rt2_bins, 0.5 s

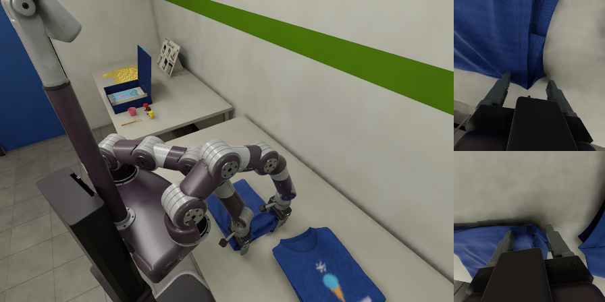R 468 -258 36, 6 20 -98, -30 -93 -21, 67. L 261 -209 34, 5 17 -98, -30 -94 -17, 77. Base. Camera -210 -623 1034, 57 53 -63, 66 -75 -5

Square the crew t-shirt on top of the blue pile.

0 128 129 116 128 128 128 72 128 129 116 128 128 128 46 128 128 128
